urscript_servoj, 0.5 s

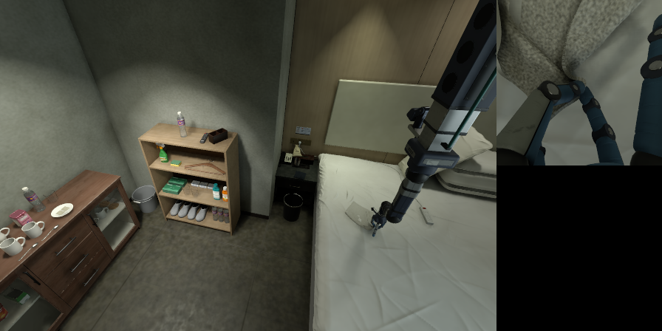R joints 17 -8 77 0 -69 96, 212 -65 24, 0 0 -100, -39 -92 0, 0, tips 0 -1 145, 101 0 140, -3 9 150, -101 0 140. Torso joints 474. Base. Camera -1120 769 1529, 79 13 -60, 16 -99 0
servoj([0.2926, -0.1432, 1.3492, 0.0059, -1.2056, 1.6734])
rq_move(255)
set_thumb([0.000, -0.001, 0.145])
set_index([0.101, 0.000, 0.140])
set_middle([-0.003, 0.009, 0.150])
set_ring([-0.101, 0.000, 0.140])
set_torso([0.474])
set_base([0.000, 0.000, 0.0000])

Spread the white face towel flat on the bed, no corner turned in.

servoj([0.2929, -0.1351, 1.3182, 0.0051, -1.1824, 1.6737])
set_thumb([0.000, 0.023, 0.126])
set_middle([0.000, -0.035, 0.112])
set_ring([-0.101, 0.000, 0.139])
